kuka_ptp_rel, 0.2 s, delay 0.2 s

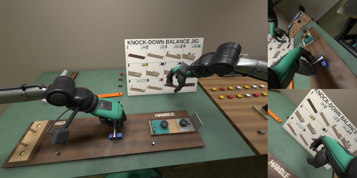R joints 92 80 -81 133 -114 66 -134, 451 -224 121, 0 1 -100, 98 20 1, 30, tips 15 24 124, 24 70 125, 7 69 125, -10 40 66, -21 39 59. L joints 106 60 -106 137 95 -45 -17, 314 48 65, 2 1 -100, -2 100 1, 5, tips 15 -37 123, 23 -57 125, 6 -57 125, -10 -42 56, -22 -41 51. Torso joints 233. Base. Head -5 38. Camera 145 -8 436, 69 -7 -72, -9 -100 1

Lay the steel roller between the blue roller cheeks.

R: GRIP(30.4)
L: PTP_REL {A1 -0.28, A2 -0.08, A3 -0.17, A4 -0.14, A5 -0.33, A6 0.20, A7 -0.06}
L: GRIP(0.0)
